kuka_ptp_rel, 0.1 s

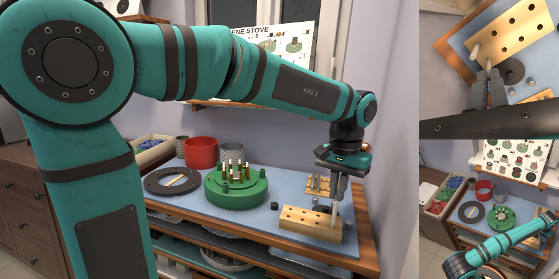R joints 21 -8 115 0 74 -12, 528 -178 120, 0 0 -100, 15 99 0, 7. Camera -87 -268 449, 73 61 -31, 63 -78 -3

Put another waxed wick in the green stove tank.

PTP_REL {A1 0.01, A2 -0.15, A3 -0.73, A4 0.00, A5 0.88, A6 -0.01}
GRIP(0.0)
